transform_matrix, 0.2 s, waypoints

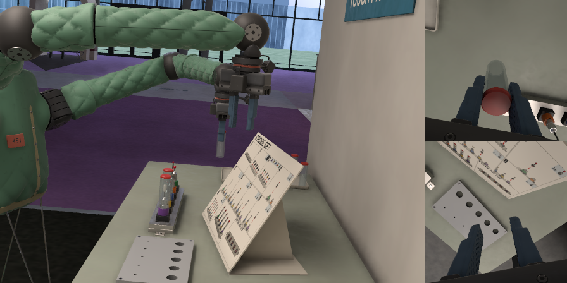R 951 -245 1182, 0 0 -100, 99 -16 0, 34. L 726 306 1039, 0 1 -100, 30 -95 -1, 28. Base. Camera 1301 -1466 1375, -32 93 -19, 94 34 8
right matrix: 0.156 0.988 0.000 0.951 0.988 -0.156 0.004 -0.245 0.004 0.000 -1.000 1.182; gripper: 0.034
left matrix: 0.953 0.303 0.000 0.726 0.303 -0.953 0.007 0.306 0.002 -0.007 -1.000 1.039; gripper: 0.028
base: 0.000 0.000 0.000

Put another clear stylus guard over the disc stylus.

right matrix: 0.156 0.988 0.001 0.951 0.988 -0.156 0.006 -0.245 0.006 0.000 -1.000 1.182
left matrix: 0.953 0.302 -0.001 0.715 0.302 -0.953 0.002 0.252 0.000 -0.003 -1.000 1.042; gripper: 0.000
